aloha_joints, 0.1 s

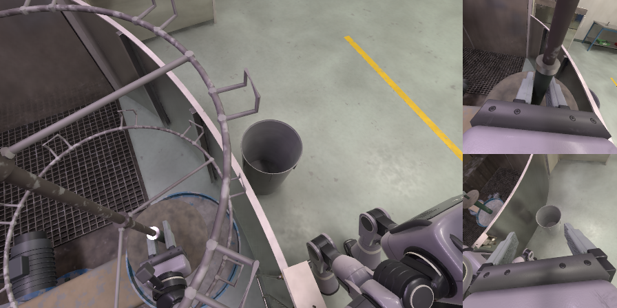R joints 135 54 -67 101 -61 90 31, 349 -187 1265, 54 53 -65, 62 -78 -13, 94. L joints 120 105 -89 70 -64 59 -42, 391 720 1064, 94 -2 -34, -2 -100 0, 28. Torso joints 266. Camera 232 584 1680, 40 -16 -90, -41 -91 -2
[2.088, 1.826, -1.549, 1.228, -1.118, 1.036, -0.741, 0.30, 2.360, 0.945, -1.177, 1.761, -1.057, 1.576, 0.543, 1.00, 0.266]

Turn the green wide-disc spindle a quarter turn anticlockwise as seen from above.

[2.042, 1.868, -1.530, 1.338, -1.231, 0.926, -0.594, 0.00, 2.360, 0.944, -1.178, 1.760, -1.058, 1.576, 0.542, 1.00, 0.266]
